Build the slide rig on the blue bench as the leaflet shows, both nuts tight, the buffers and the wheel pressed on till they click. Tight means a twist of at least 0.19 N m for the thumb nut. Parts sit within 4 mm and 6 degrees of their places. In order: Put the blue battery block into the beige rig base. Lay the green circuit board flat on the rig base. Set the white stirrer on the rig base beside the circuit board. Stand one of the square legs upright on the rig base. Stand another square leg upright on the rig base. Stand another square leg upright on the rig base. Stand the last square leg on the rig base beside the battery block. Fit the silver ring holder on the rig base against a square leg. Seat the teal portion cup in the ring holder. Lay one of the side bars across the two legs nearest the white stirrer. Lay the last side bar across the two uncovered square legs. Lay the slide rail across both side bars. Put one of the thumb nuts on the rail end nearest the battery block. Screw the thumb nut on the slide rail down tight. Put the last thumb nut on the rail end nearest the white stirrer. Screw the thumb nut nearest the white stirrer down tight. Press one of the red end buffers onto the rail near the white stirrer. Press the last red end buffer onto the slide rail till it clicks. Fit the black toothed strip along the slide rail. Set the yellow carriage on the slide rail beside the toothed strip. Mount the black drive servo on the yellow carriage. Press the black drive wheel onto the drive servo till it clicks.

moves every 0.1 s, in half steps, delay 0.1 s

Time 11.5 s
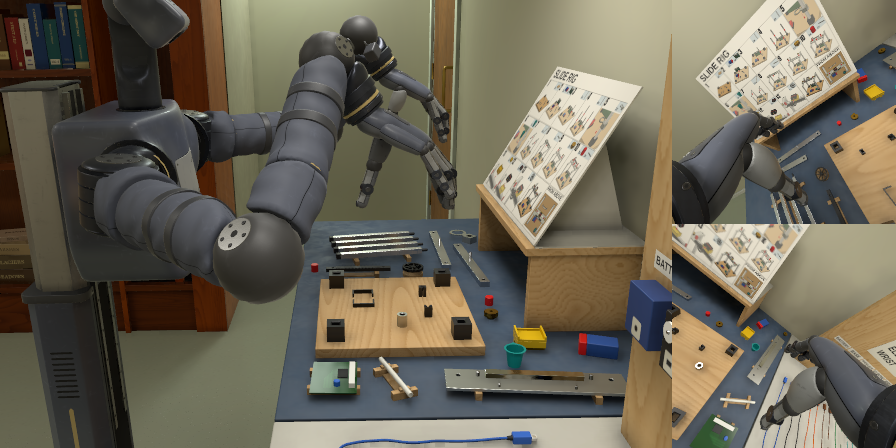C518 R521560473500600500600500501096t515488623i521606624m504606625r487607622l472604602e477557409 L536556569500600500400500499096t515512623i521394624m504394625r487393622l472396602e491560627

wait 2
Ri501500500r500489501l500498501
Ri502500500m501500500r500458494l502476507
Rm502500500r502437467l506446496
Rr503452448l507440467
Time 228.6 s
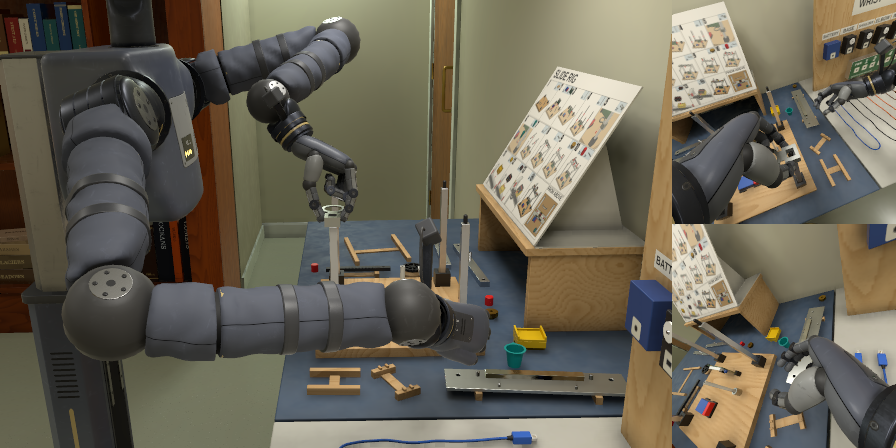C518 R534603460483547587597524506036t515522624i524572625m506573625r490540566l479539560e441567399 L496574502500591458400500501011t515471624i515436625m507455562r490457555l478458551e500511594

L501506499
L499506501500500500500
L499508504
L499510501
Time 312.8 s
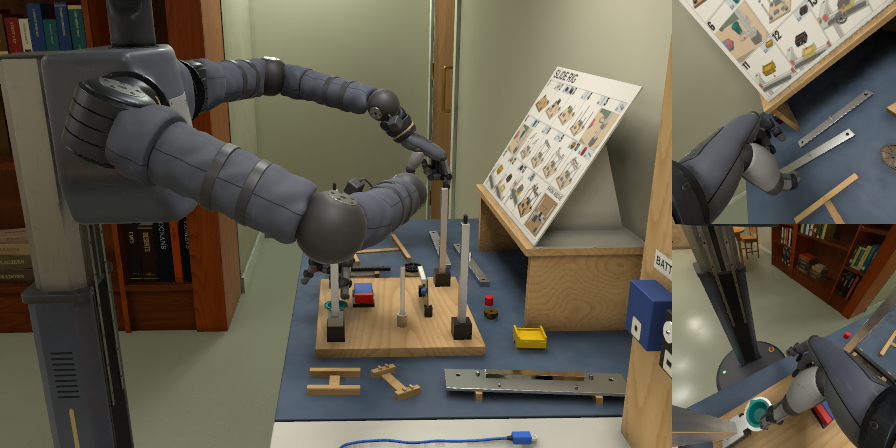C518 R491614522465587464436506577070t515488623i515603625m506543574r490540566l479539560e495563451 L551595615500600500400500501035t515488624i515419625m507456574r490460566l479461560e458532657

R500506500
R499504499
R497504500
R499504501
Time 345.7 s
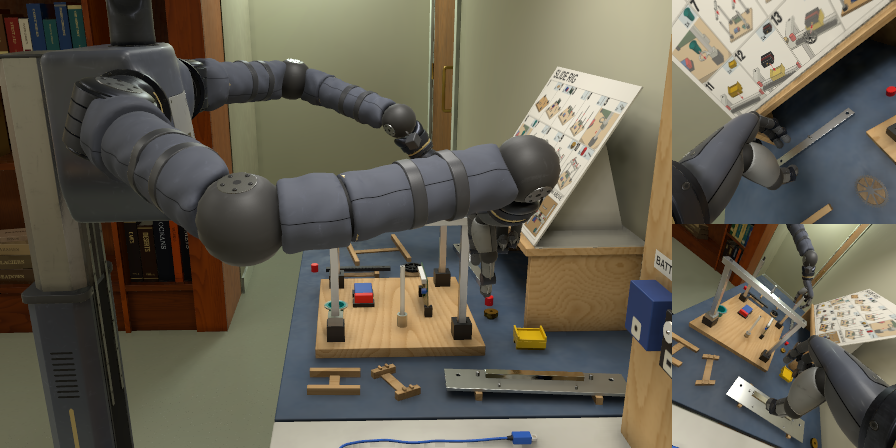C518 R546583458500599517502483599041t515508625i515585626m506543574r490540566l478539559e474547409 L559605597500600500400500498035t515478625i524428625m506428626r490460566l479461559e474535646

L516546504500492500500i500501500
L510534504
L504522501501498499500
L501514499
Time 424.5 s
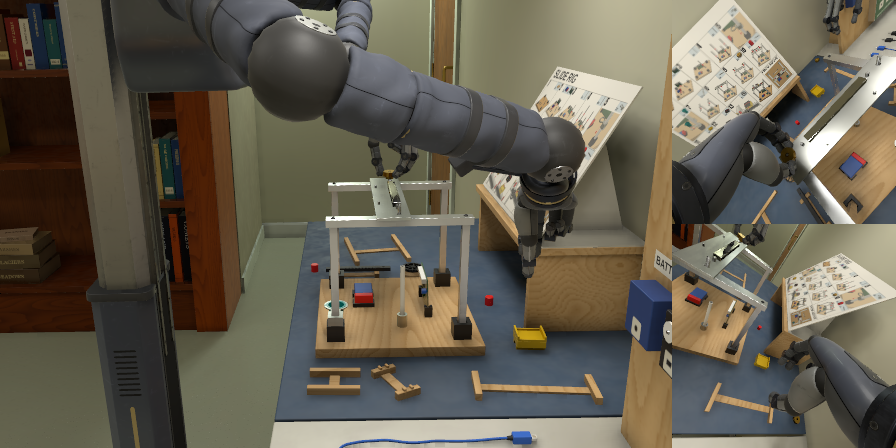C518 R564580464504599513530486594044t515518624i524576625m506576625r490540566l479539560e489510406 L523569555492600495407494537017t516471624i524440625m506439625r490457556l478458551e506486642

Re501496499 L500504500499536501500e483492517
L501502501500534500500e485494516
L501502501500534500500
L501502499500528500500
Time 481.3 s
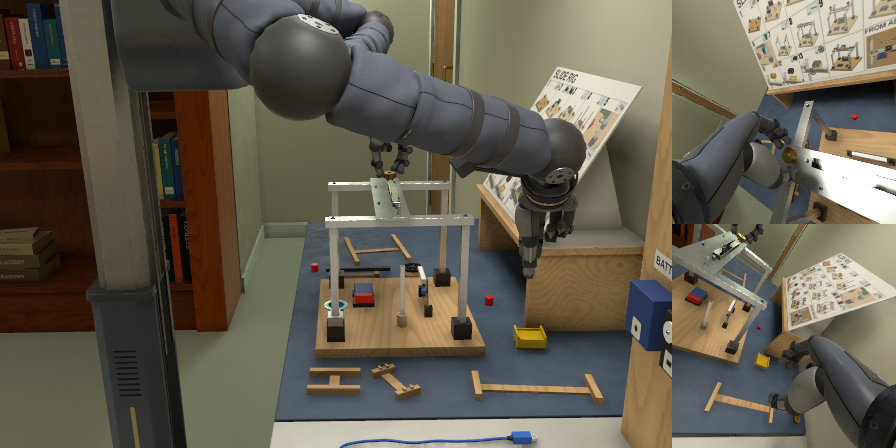C518 R564580463504599513530486594044t515518624i524576625m506576625r490540566l479539560e489509406 L523569555500600500424500435031t515476624i524430625m506430625r490460566l479461560e519507616

Le507488493
L500502500500500500500
hold
hold
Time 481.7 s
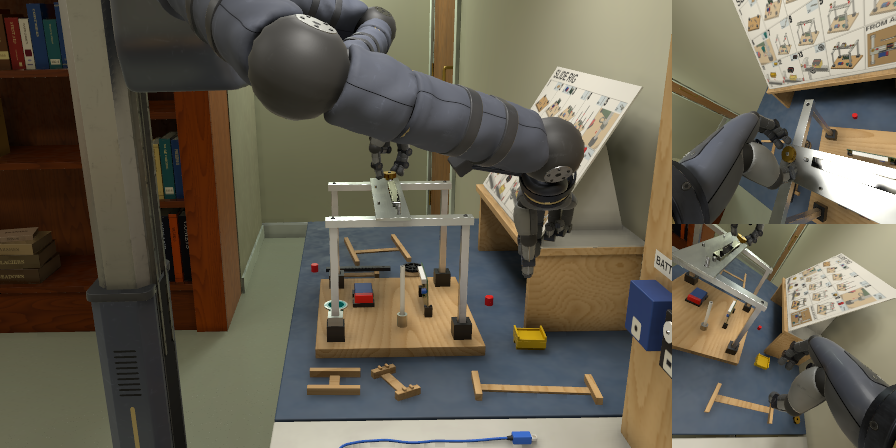C518 R564580464504599513530486594044t515518624i524576625m506576625r490540566l479539560e489509406 L523569555500600500424500435031t515476624i524430625m506430625r490460566l479461560e520506615

Lt500495500i500505500m500504500
hold
Lt500495500i500505500m500504500
Lt500496500i500505500m500504500
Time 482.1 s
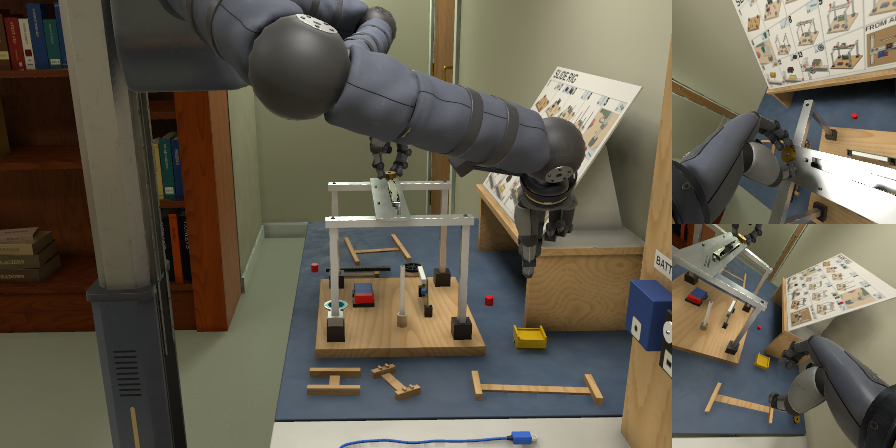C518 R564580464504599513530486594044t515518624i524576625m506576625r490540566l479539560e489509406 L523569555500600500424500435022t515472624i524435625m506434625r490460566l479461560e520506615

Lt500496500i499505500m500504500
Lt500501500i499500500m500504500
Lt501497499i499502499m501500500
Lt501491498i499505499m500501499r500500499l500500499
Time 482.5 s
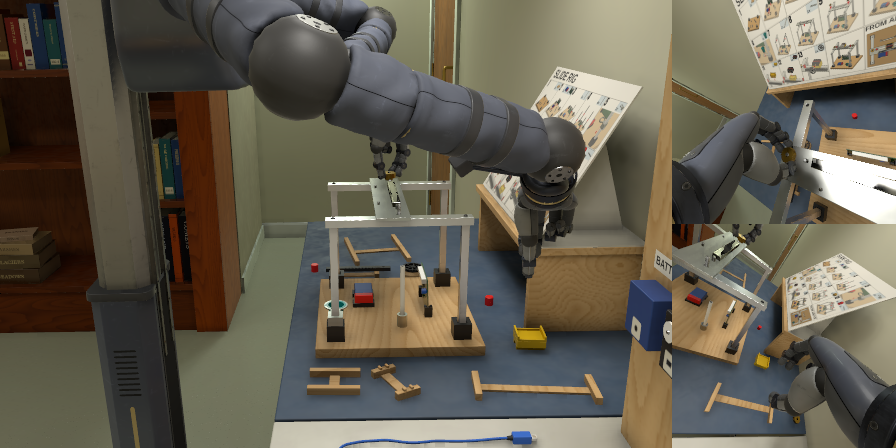C518 R564580463504599513530486594044t515518624i524576625m506576625r490540566l479539560e489509406 L523569555500600500424500435020t515472625i524437626m506437625r490460566l479461560e520506615

Lt501488497i500506498m500502498r500500497l501500497
Lt501490497m500504498
Li499506498m500504499r500500497l501499497
L500500500500506500500r500500497l501500497
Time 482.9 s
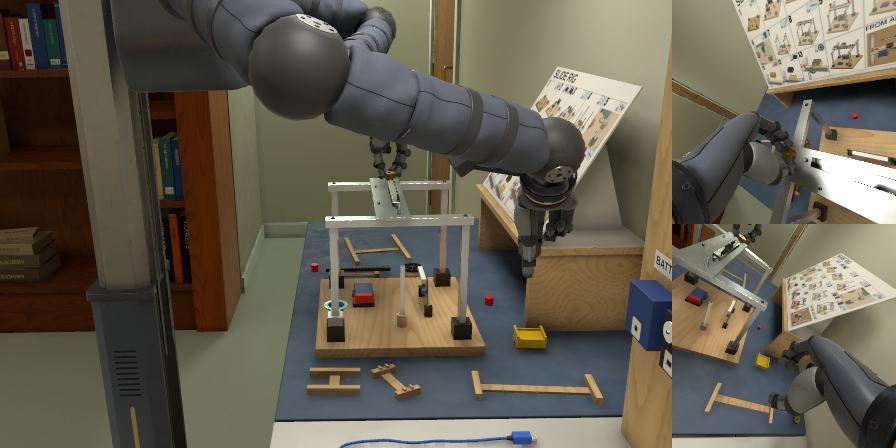C518 R564580464504599513530486594044t515518624i524576625m506576625r490540566l479539560e489509406 L523569555500600500424500435018t515470624i524437625m506436625r490460563l479461557e520506615

L500500500500516500500r500500497l500500498
L500498500500528500500r500500497l500500498
L499500499500540500500e500470520
L500500500500546500500r500499497l500499498e498464525
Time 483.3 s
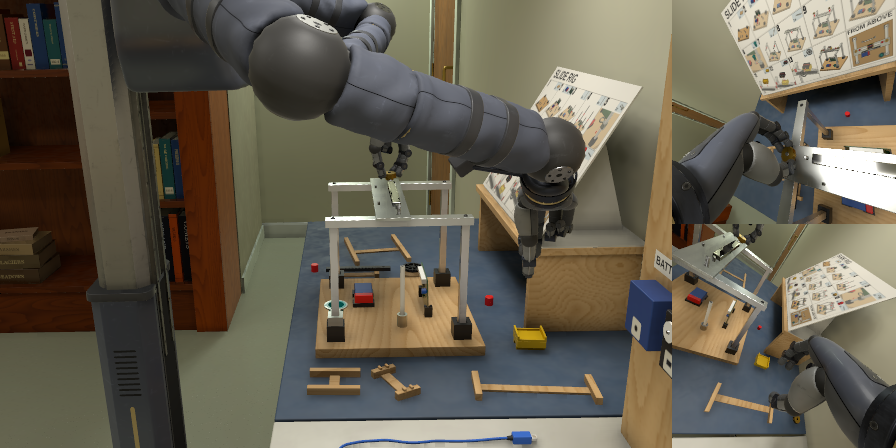C518 R564580464504599513530486594044t515518624i524576625m506576625r490540566l479539560e490509406 L523569555500600500413500451018t516469624i524437625m506437625r491460559l479461554e520502618

L499500501500548500500e495464531
L499500501500548500500e492464537
L499500501500548500500t499490498i499507499r499499499l500499499e489464537
L500500500499548501500e485464538
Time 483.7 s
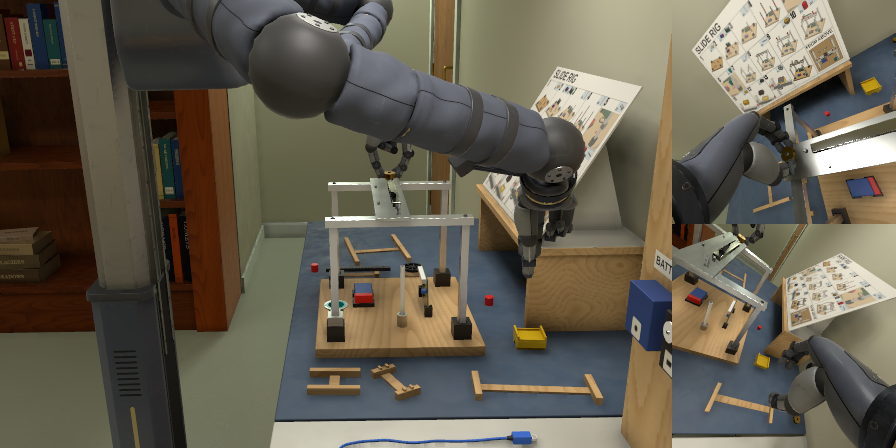C518 R564580463504599513530486594044t515518624i524576625m506576625r490540566l479539560e490509406 L523569555500600501401500486017t516469624i524437626m506437625r490459557l479459552e518494624

L499500501499548501500i499507498m500504498r499499499l500499499e482464541
L499500501499550499500t499489497r500498499e475474546
L500500500499550499500t499487496m500505498e467486551
L500498500500548500500i499507498e464492549
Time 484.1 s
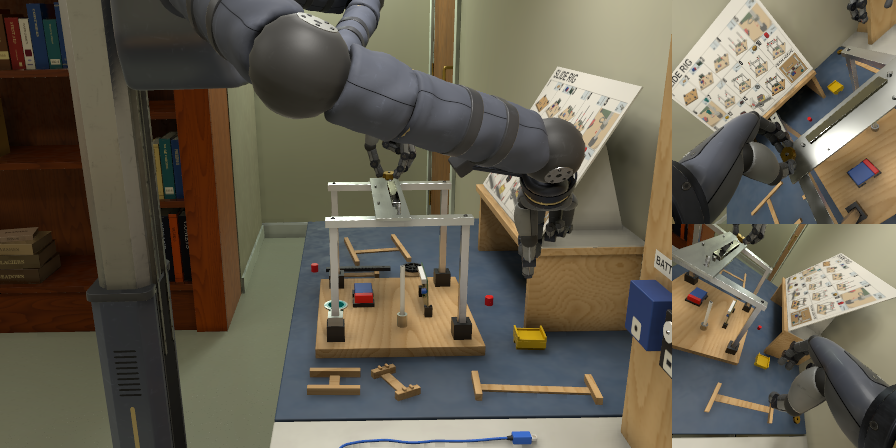C518 R564580464504599513530486594044t515518624i524576625m506576625r490540566l479539560e490509406 L523569555500600500403500523017t515469624i524438626m506437625r490457556l478458551e513488634

L501498501500548500500e462492547
L503500500499548501500t500490497i499506498m500504498e464490543
L500500500499548501500t500489497i498507498m500505498e467488537
L500500500499542499500t500490497i498506498e474490527
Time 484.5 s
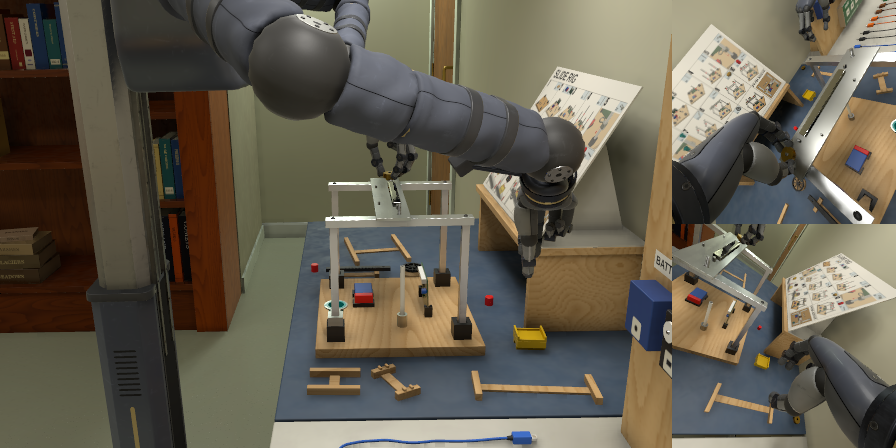C518 R564580464504599513530486594044t515518624i524576625m506576625r490540566l479539560e490509406 L523569555500600500417499556017t515469624i524438625m506437625r490457556l478458551e506486643

L500500500499534499500t500491498i499505499m500504499e480492520
L500500500500522500500m500503499e486500512
hold
hold
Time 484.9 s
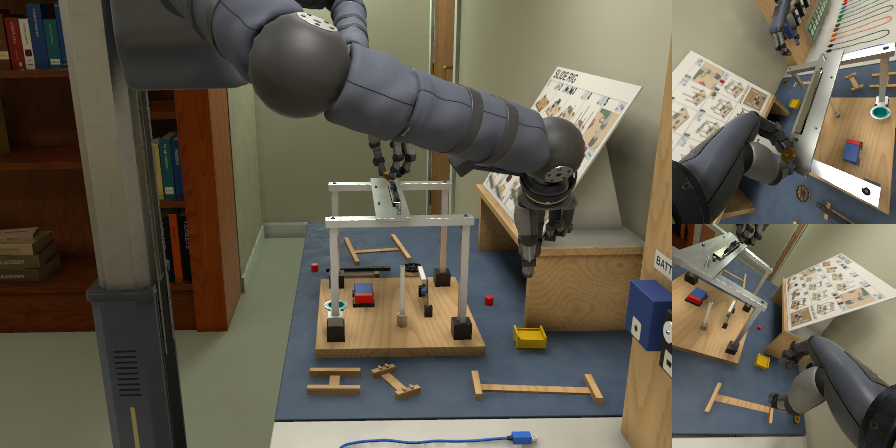C518 R564580464504599513530486594044t515518624i524576625m506576625r490540566l479539560e490509406 L523569555500600500428500570017t515469624i525438626m506437625r490457556l478458551e503486645

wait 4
L500502500
hold
hold
L500502500500512500500t500489497i498506498m500504499
L499502501500524500500t500491498i499505498m500503499e497488503
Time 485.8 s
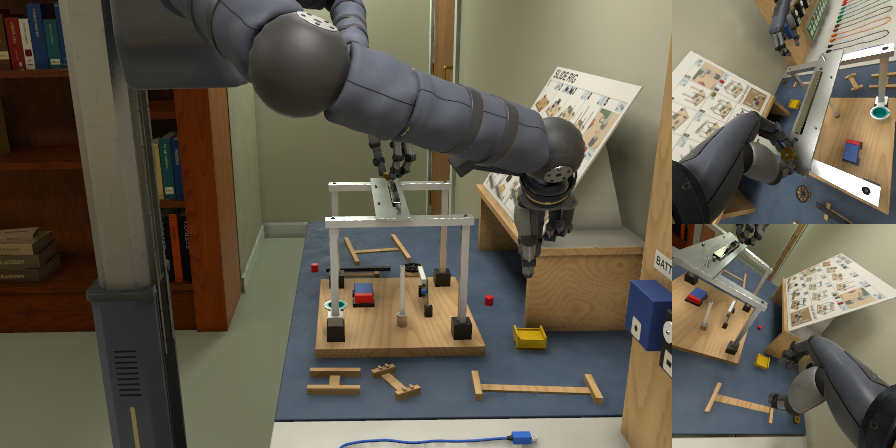C518 R564580464504599513530486594044t515518624i524576625m506576625r490540566l479539560e490509406 L523569555500600500429500570017t515469624i524438626m506437625r490457556l478458551e503485645

L500502503500538500500t500490497i499506498m500504499e494484506
L499502501501548501500t500489497e501476501
L500500500500552500500t500487496i498507498m500505498e515464490
Re500498500 L499500499499550501500e525450477
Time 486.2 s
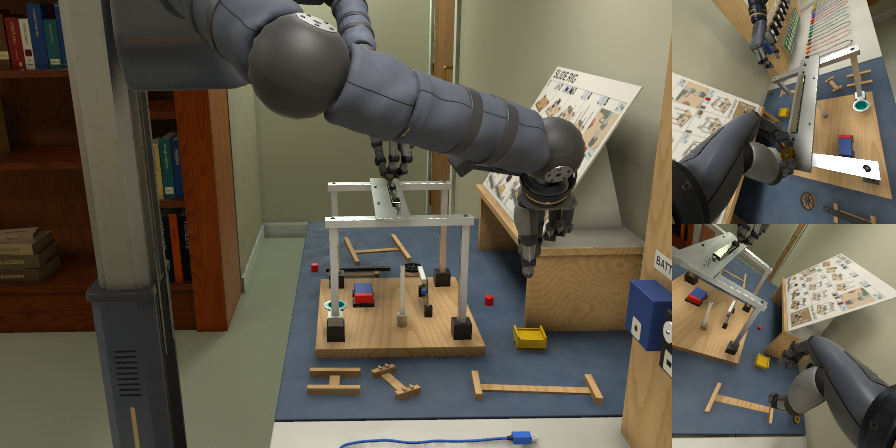C518 R564580464504599513530486594044t515518624i524576625m506576625r490540566l479539560e490509406 L523569555500600501454500589017t515469624i524438625m506437625r490457556l478458551e503480645

L501500499499542501500e531446468
L501500499500532500500t500488497e532448461
L500502500500526500500e533446454
L499502501500524500500e529450456
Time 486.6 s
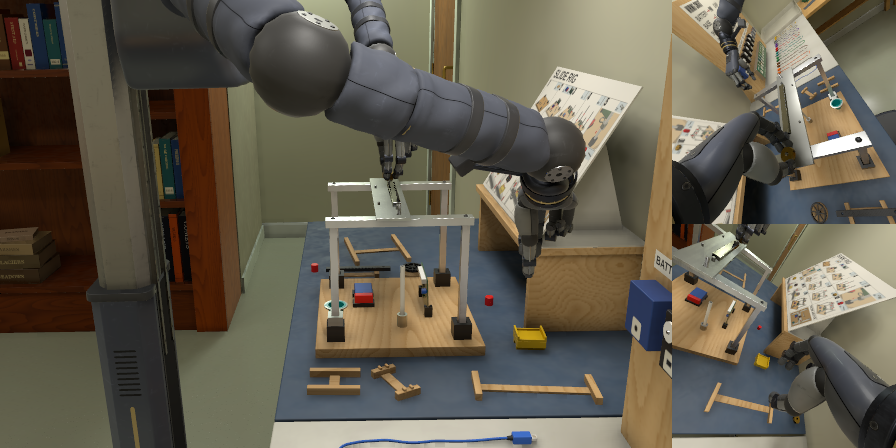C518 R564580464504599513530486594044t515518624i524576625m506576625r490540566l479539560e490509406 L523569555500600500481500598017t515469624i524438626m506437625r490457556l478458551e510468637

L503502503501524499500e518472473
L501500501501522499500e504502496
L500500500500522500500e490530519
L497500500499522501500e483546529
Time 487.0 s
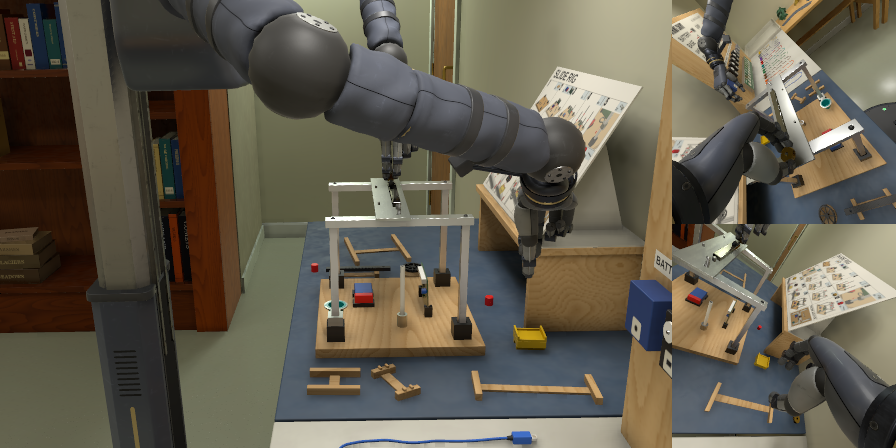C518 R564580463504599513530486594044t515518624i524576625m506576625r490540566l479539560e490509406 L523569555501600500498500600017t515469624i524438626m506437625r490457556l478458551e511467636

L497500500499522501500e482548530
L499502501500532500500e486554523
L500502500501544499500
L500502500500550500500
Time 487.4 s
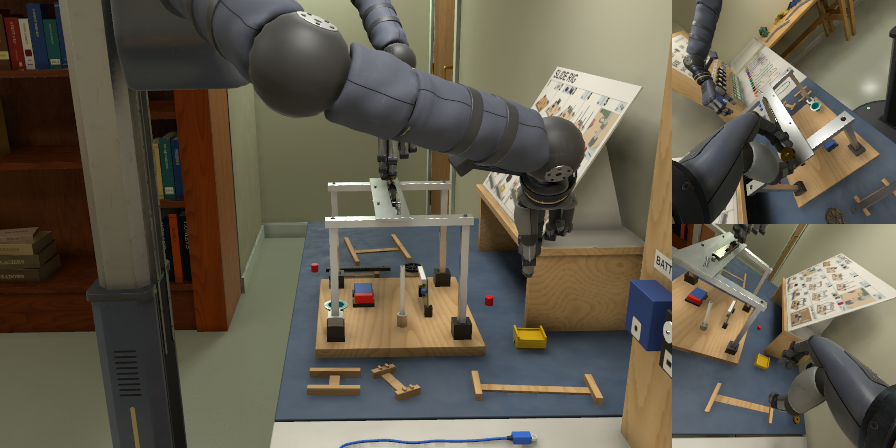C518 R564580464504599513530486594044t515518624i524576625m506576625r490540566l479539560e490508406 L523569555500600500519500598017t515469624i524438626m506437625r490457556l478458551e509478640

L500502497500554500500
L501500499500554500500
L500502500500552500500
L500502500500552500500e526508467
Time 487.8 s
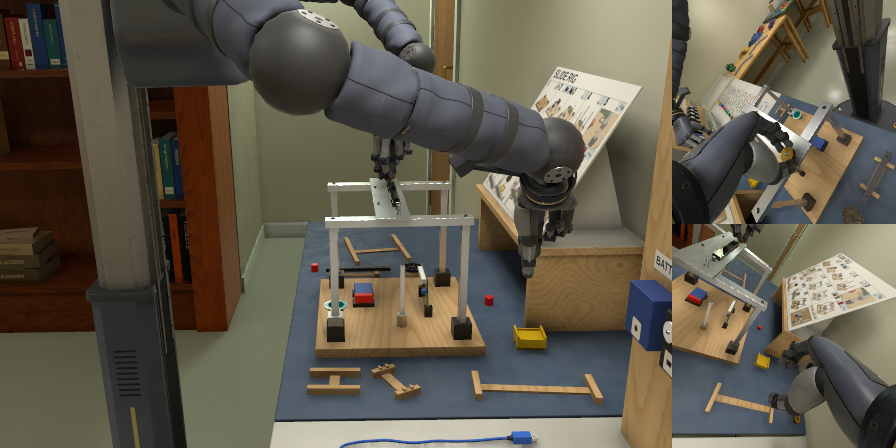C518 R564580464504599513530486594044t515518624i524576625m506576625r490540566l479539560e490508406 L523569555500600500556500583017t515469624i524438626m506437625r490457556l478458551e512483636

L500502500501552501500e531502460
L500502500501544501500
L500502500500532500500
L500502500501518499500
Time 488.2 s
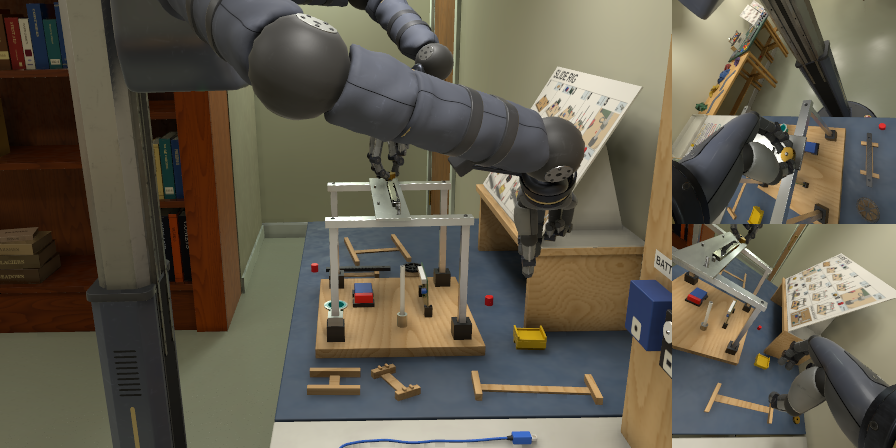C518 R564580463504599513530486594044t515518624i524576625m506576625r490540566l479539560e490509406 L523569555499600500581501559017t515469624i524438626m506437625r490457556l478458551e517484629

L500502503501508499500
L500502503
hold
Lt500489497i499506498m500504499
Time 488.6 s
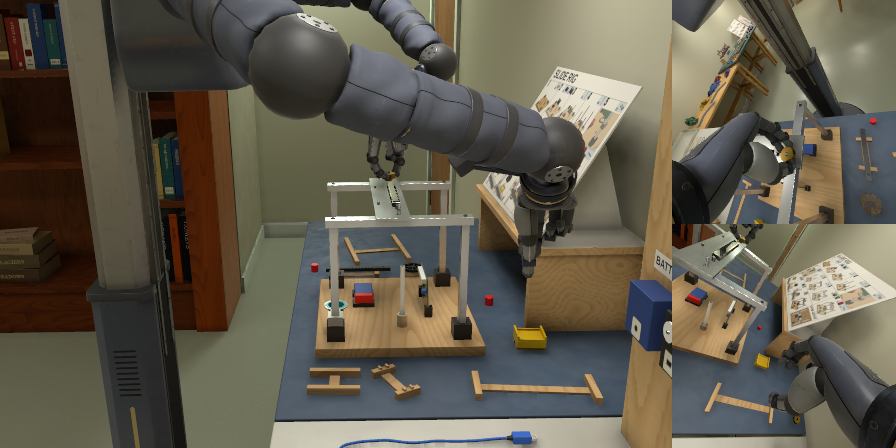C518 R564580464504599513530486594044t515518624i524576625m506576625r490540566l479539560e490509406 L523569555500600500584500554018t515470625i524437626m506437625r490457556l478458551e517484628

Lt500496499i500502500m500502500
Lt500501500i500499500m500499500
Lt500502500i500498500m500498500
Lt500503500i500497500m500497500
Lt500504500i500496500m500496500
Lt500505500i500494500m500495500r500502504l500502502
Li500496500m500497500r500501503l501503503
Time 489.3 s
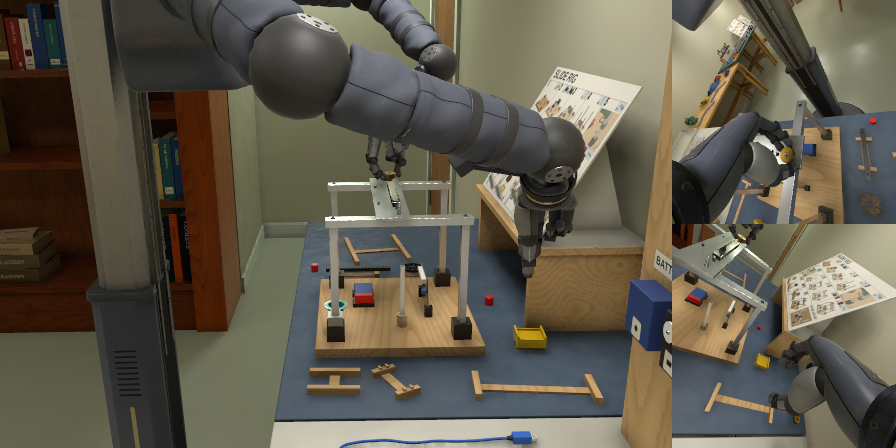C518 R564580464504599513530486594044t515518624i524576625m506576625r490540566l479539560e490509406 L523570555500600500584500554026t515474625i524433626m506433625r490457556l478458551e518484628

Lr500502507l500502505
hold
Lr500500504l500500502
L500494500r500500502l501500502
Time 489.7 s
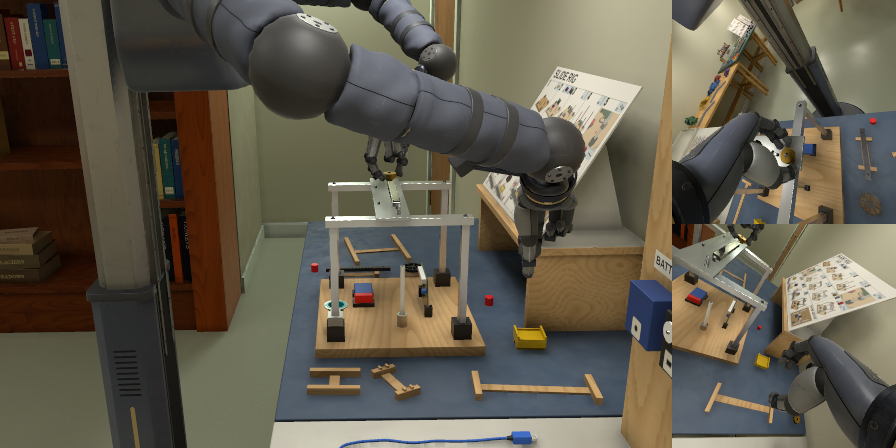C518 R564580464504599513530486594044t515518624i524576625m506576625r490540566l479539560e490509406 L523570555500600500584500554031t514477625i524430626m506431625r490460563l478461556e518484628

L500488500500498500500r500500502
L500490500500482500500l500500502
L500496500500462500500e482492527
L499498501500438500500l500500501e471488541
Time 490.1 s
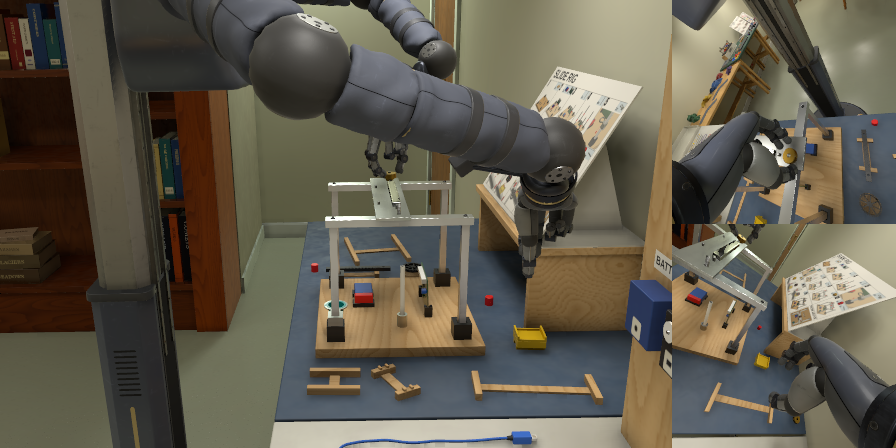C518 R564580463504599513530486594044t515518624i524576625m506576625r490540566l479539560e490509406 L523568555500600500579500562031t514477625i524430626m506431625r490459565l479461558e515483631

L499500501500418500500e463482550
L497500503500412500500e461476549
L499498501499416499500l500500501e471462533
L500498500499428499500e486452514
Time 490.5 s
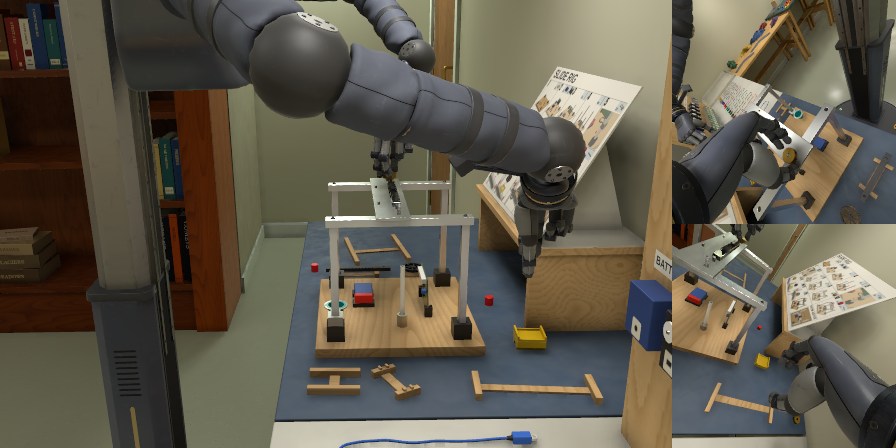C518 R564580464504599513530486594044t515518624i524576625m506576625r490540566l479539560e490509406 L523568556500600501530499595031t514477625i524430626m506431625r490459566l479461559e508477640

L500498497500448500500e503450494
L500500497500462500500e510456484
L499500499499468501500e503476491
L497500500499470501500e485516519
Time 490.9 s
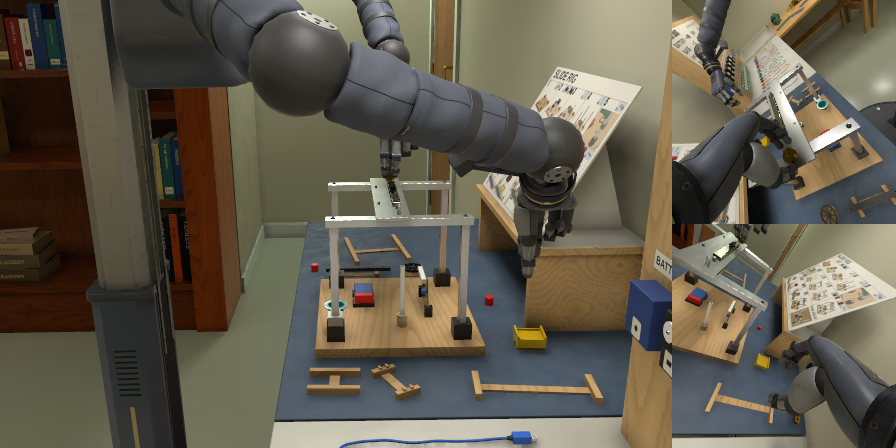C518 R564580463504599513530486594044t515518624i524576625m506576625r490540566l479539560e490509406 L523568555500600500493500600031t514477625i524430626m506431625r490459566l478461560e509468639

L499500501500468500500e468554539
Re500500500 L500500503500460500500e455578549
L500500503500444500500e447592546
L501500501501430499500e452590532
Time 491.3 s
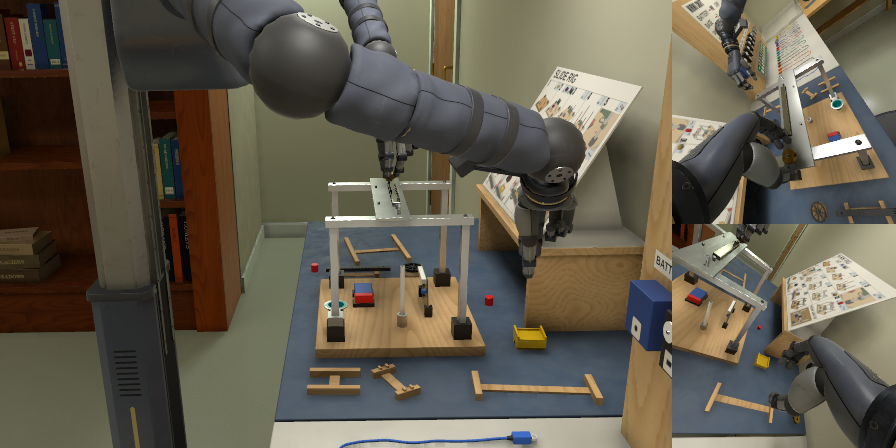C518 R564580464504599513530486594044t515518624i524576625m506576625r490540566l479539560e490509406 L522568555499600500466500594031t514477625i524430626m506431625r490459566l478461560e500484648

L503500500501416499500e469584512
L503498497500408497500e491578489
L501500499500404497500e512576467
L501500499500402500500e532574447
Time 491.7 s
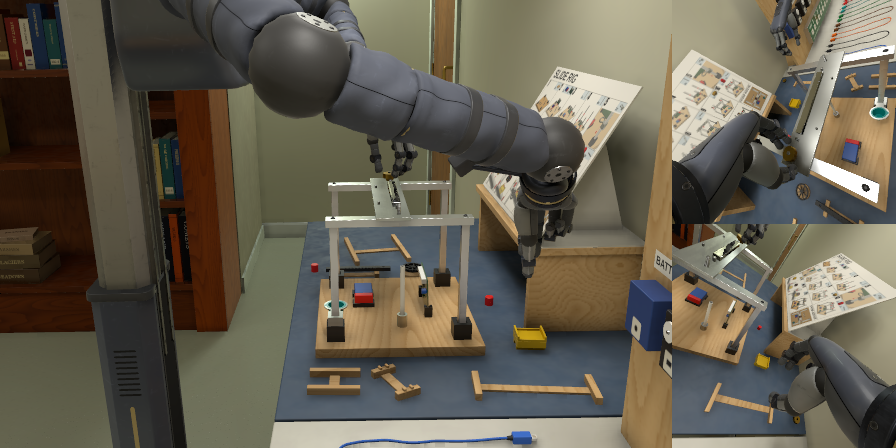C518 R564580464504599513530486594044t515518624i524576625m506576625r490540566l479539560e490509406 L523568556500600500416500555031t514477625i524430626m506431625r490459566l478461560e497501647

L501500499500402500500e540576430
L500500497501404499500e541576417
L499500499503414500500e533568418
L497502497503426500500e522558426
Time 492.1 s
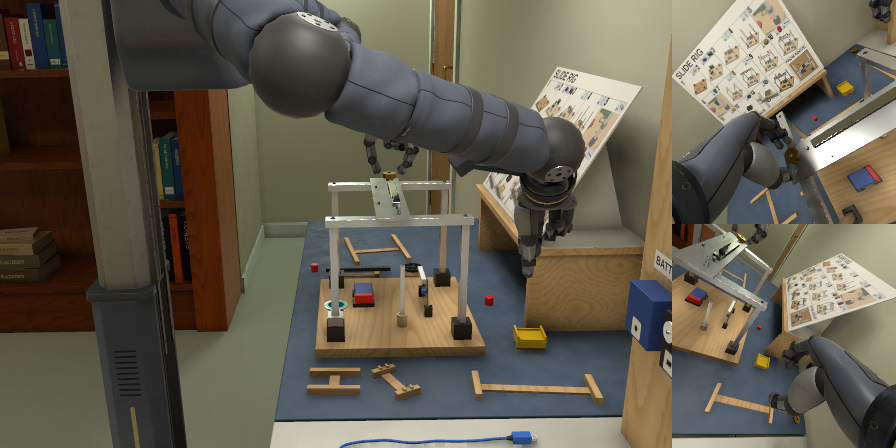C518 R564580464504599513530486594044t515518624i524576625m506576625r490540566l479539560e490509406 L523567556500600499400500494031t514477625i524430626m506431625r490459566l478461560e503513635

L497504497501432501500e541516429
L497502497503440503500e573452431
L500500500503452503500e577424438
L500504500503472500500e548446460
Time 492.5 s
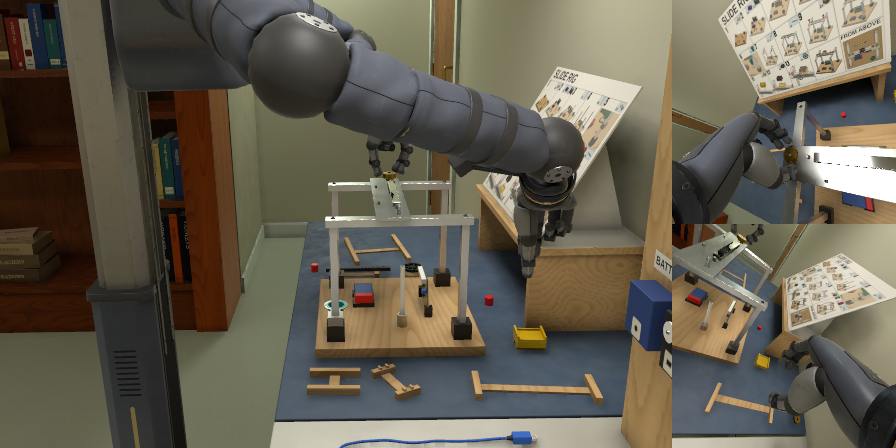C518 R564580464504599513530486594044t515518624i524576625m506576625r490540566l479539560e490509406 L523567555501600499419500441032t514477625i524430626m506431625r490459566l478461560e516511618

L497510500e521476478
L497508500e510484490
L497506503e508486494
L499504501500500503500e506490497
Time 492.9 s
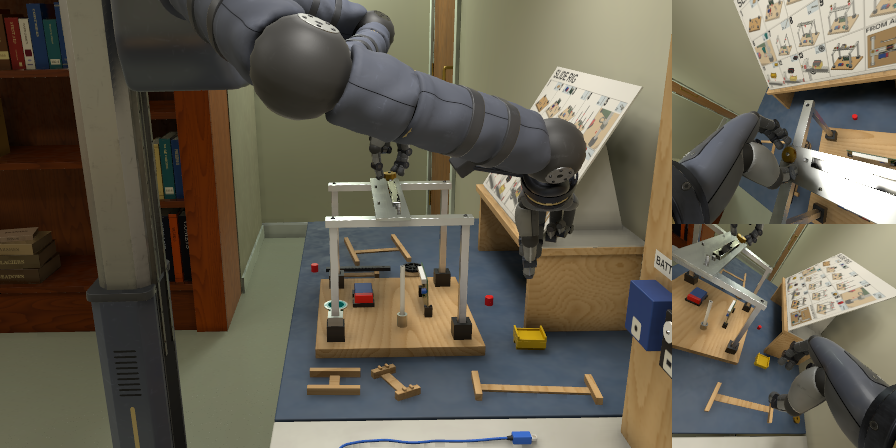C518 R564580463504599513530486594044t515518624i524576625m506576625r490540566l479539560e490509406 L523569555501600500424501435032t514477625i524430626m506431625r490459566l478461560e519507615

hold
hold
Lt501495500i500506500m500503501
Lt501494500m500504501
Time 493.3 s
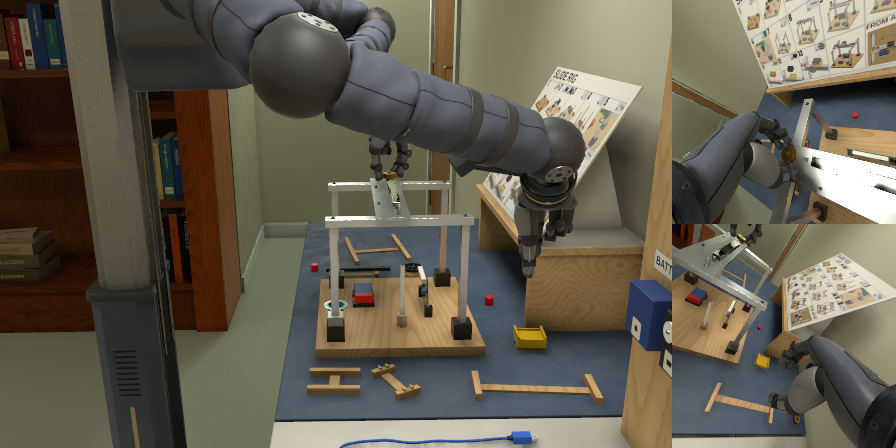C518 R564580463504599513530486594044t515518624i524576625m506576625r490540566l479539560e490509406 L523570555500600500424500435031t515477625i524430626m506431625r490459566l478461560e520506615

Lt500494500i500507500m500505500
Lt500495500i500507500m500506500
Lt500500499i499502500m500506500
Li499501499m500506500
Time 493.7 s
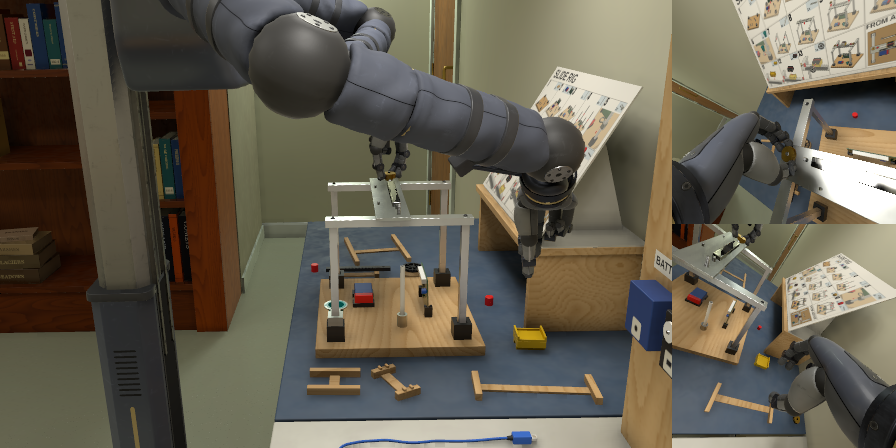C518 R564580464504599513530486594044t515518624i524576625m506576625r490540566l479539560e490509406 L523569555500600500424500435019t515471625i525437627m506437626r490459566l478461560e520506615

Lt500496499i499505499m500501499
Lt501490498i500507498m500502498r500500499l500500499
Lt501486497i499508498m500503498r500500497l501500497
Lt501488497i499507498
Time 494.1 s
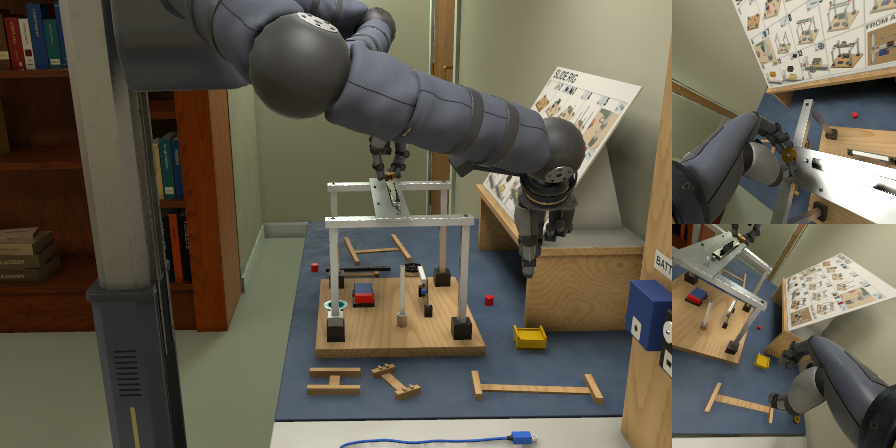C518 R564580464504599513530486594044t515518624i524576625m506576625r490540566l479539560e490509406 L523570555500600500424500435018t515471624i524439626m506439625r490459564l479461559e520506615

Lr500500497l501499497
L500498500500502500500t501488497r500500497l501499497
L500498500500510500500i498508498m500504498
L500498500500522500500r500500497l500500498
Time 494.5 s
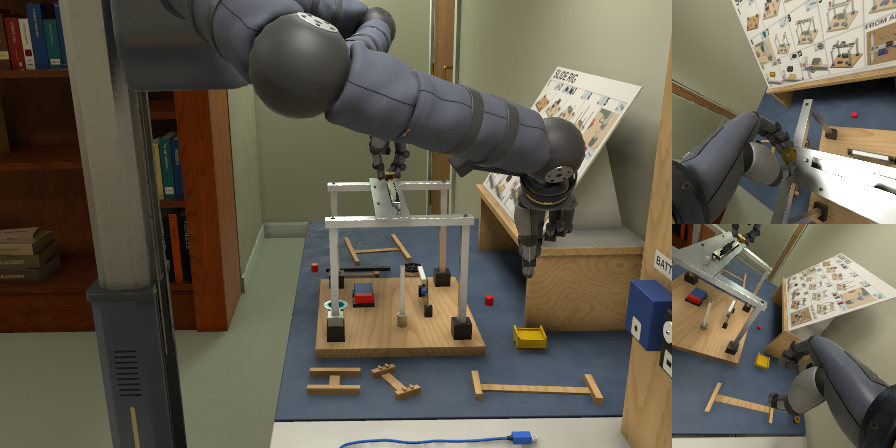C518 R564580464504599513530486594044t515518624i524576625m506576625r490540566l479539560e490509406 L523570555500600500422500437017t515471624i524438626m506439625r490459561l480460555e520506615

L500498500500534500500t501488497l500500498
L500498500500544500500r500499497l500500498
L500498500500548500500t501487497i499509497l500499498e496462530
L500498500499548499500e495458531
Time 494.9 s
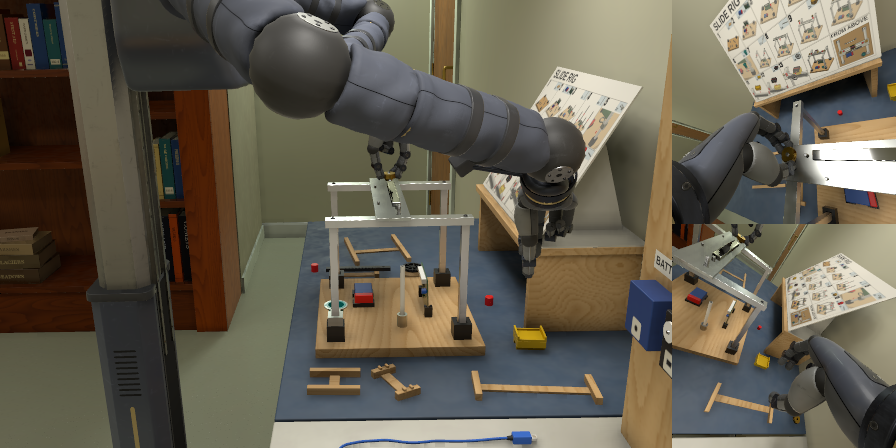C518 R564580464504599513530486594044t515518624i524576625m506576625r490540566l479539560e490509406 L523569555500600500407500463017t515471624i524438626m506439625r490459557l479460552e519500620

L499500501499548499500r499499499e492462534
L499500501500550500500t501486496m500504498l500499499e488466536
L500500500500550500500r499499499e485466538
L500500500499548501500
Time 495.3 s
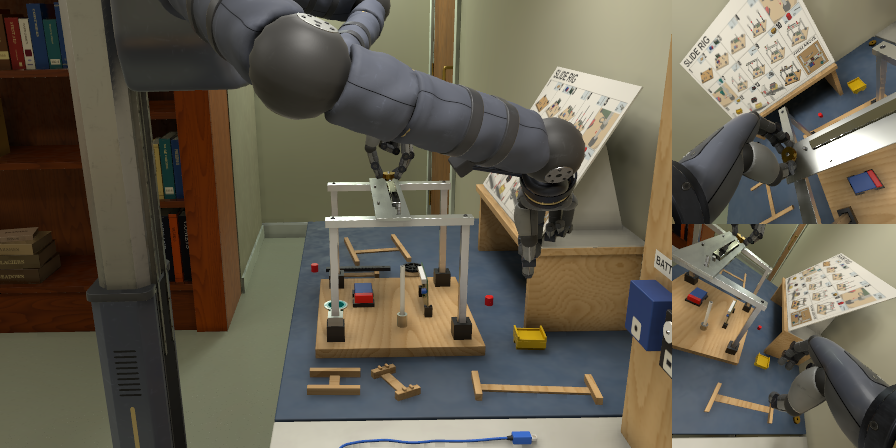C518 R564580464504599513530486594044t515518624i524576625m506576625r490540566l479539560e490509406 L523570555500600500400500500017t515471624i525438626m506439625r490458556l478459551e517492628

L500500500499548501500t501485496i498509497m500505498r500499499e470482546
L500500500500548500500e465490547
L499500501500548500500e461494549
L499500501500548500500i498510497e464490546
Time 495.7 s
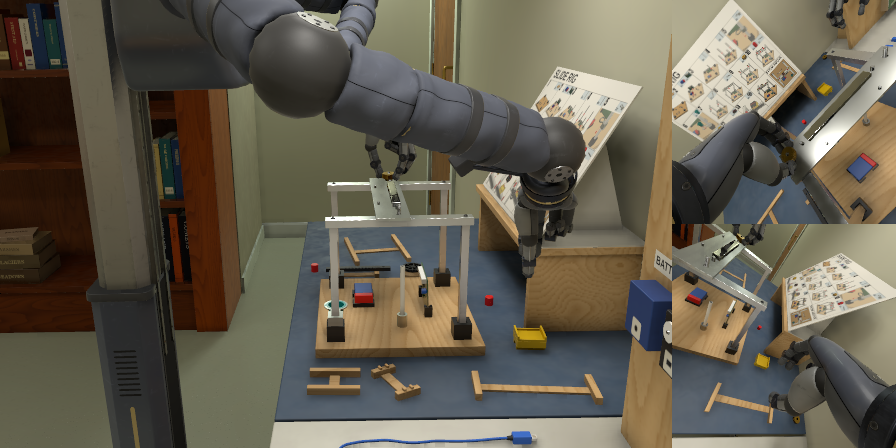C518 R564580464504599513530486594044t515518624i524576625m506576625r490540566l479539560e490509406 L523570555500600501407500536017t515471624i524438626m506439625r490457556l478458551e510488638

L500500500500548500500e465492542
L500500500500546500500e471488533
L500500500497538500500e476488524
L500500500497528500500e482496516
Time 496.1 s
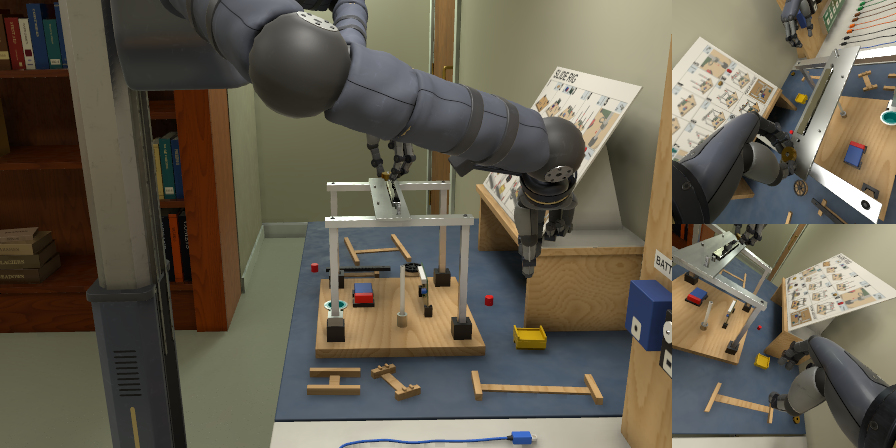C518 R564580463504599513530486594044t515518624i524576625m506576625r490540566l479539560e490509406 L523570555500600500424500565017t515471624i524438626m506439625r490457556l478458551e504486644

L500500500500514500500e490502510
L500500500500504500500
hold
hold
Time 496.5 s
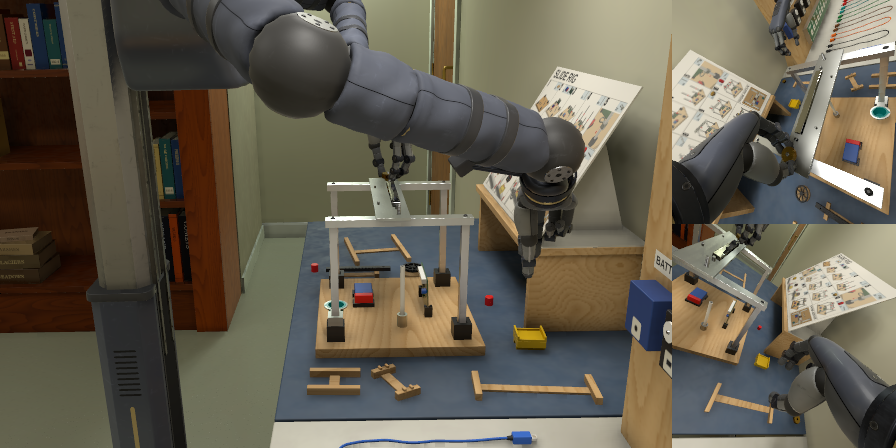C518 R564580464504599513530486594044t515518624i524576625m506576625r490540566l479539560e490509406 L523570555500600500428500569018t515471624i525438626m506439625r490457556l478458551e502486646

Lt501489497i499507498m500504499
Lt500496499i500503499m500501499
Lt500501500i500499500m500499500
Lt500502500i500498500m500498500
Lt500503500i499497500m500497500
Lt500504500i499496500m500496500
Lt500504500i499493499m500494500r500502504l500500503
Lt500502500i500495499m500495500r500501504l500501503
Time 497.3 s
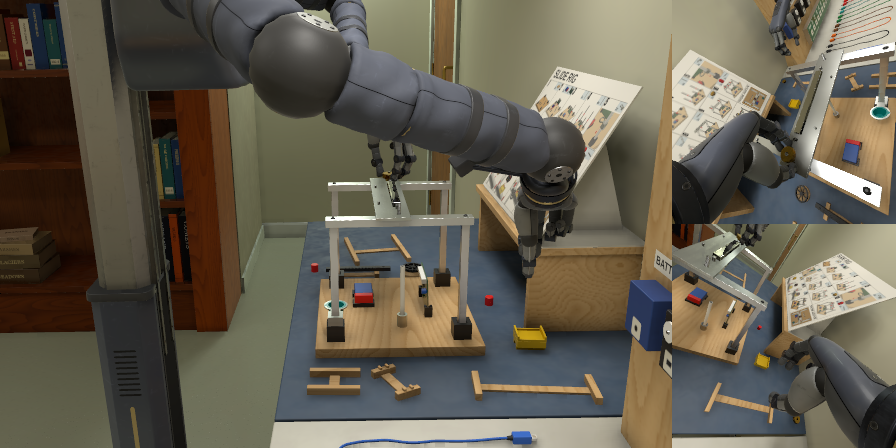C518 R564580464504599513530486594044t515518624i524576625m506576625r490540566l479539560e490509406 L523570555500600500428500569028t515476625i524432626m506434625r490458557l478458552e502486646

Lr500502507l501502506
Ll500501503
L500498500i500501500m500499500r500500503l500500503
L500496500r500500502l500500502
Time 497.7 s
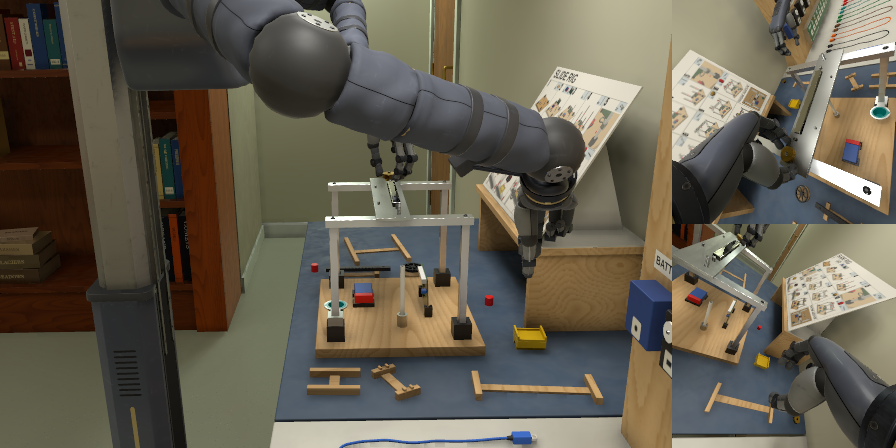C518 R564580464504599513530486594044t515518624i524576625m506576625r490540566l479539560e490509406 L523570555500600500428500569032t515477625i524430625m506430625r490460563l478460557e502486646

L500494500500498500500r500500502
L501496501500484500500r500500502l500500501
L500498500500466500500l500500501
L500500500500446500500r500500501e514540480
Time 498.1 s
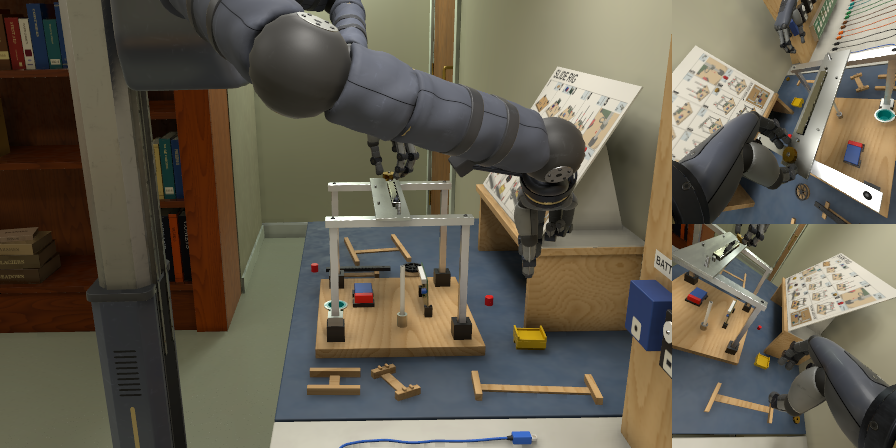C518 R564580464504599513530486594044t515518624i524576625m506576625r490540566l479539560e490509406 L523569555500600500420500560032t515477625i524430625m506430625r490459566l478460559e502489645

L500500500500430500500l501501501e526548464
L500498500500422500500e532556450
L500500500501422499500e535558442
L499500499503422500500e533558434
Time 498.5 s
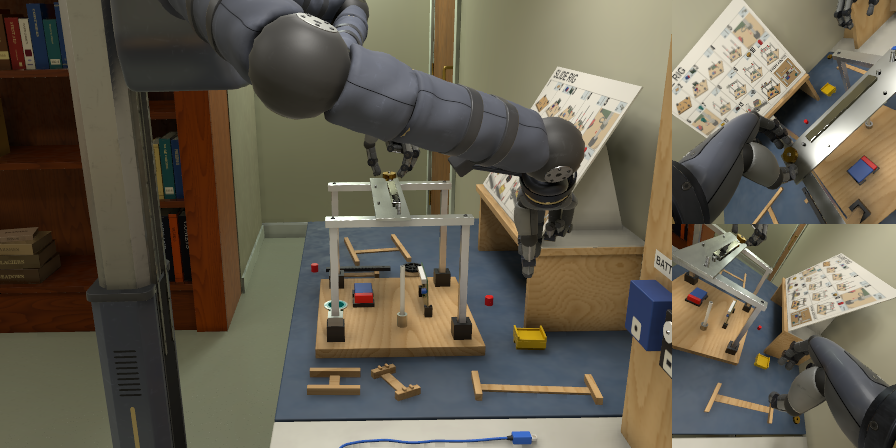C518 R564580464504599513530486594044t515518624i524576625m506576625r490540566l479539560e490509406 L523569555500600499400500509032t515477625i524430625m506430625r490460566l479461560e508500636

L499500499501422501500e529560430
L499502499500422500500e522560432
L500502500501424499500e520546433
L500500500503436500500e522518443
